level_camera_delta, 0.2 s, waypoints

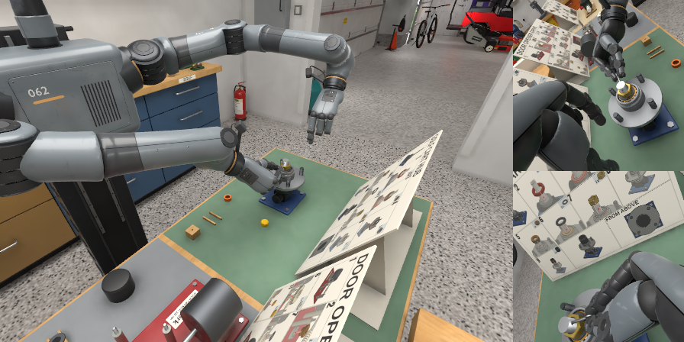R 63 419 596, 54 38 75, 59 47 -66, 0, tips 16 33 123, 23 46 124, 6 44 66, -13 42 59. L 182 361 704, -1 100 0, 41 0 91, 29, tips 17 -15 123, 26 -77 125, 6 -44 75, -13 -40 66. Camera 554, 0 57 82, 100 0 0

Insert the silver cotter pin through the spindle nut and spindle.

R501499501t503505499i500498499m500500500r500500500 Lt500500500i500499500m500499499r500500499
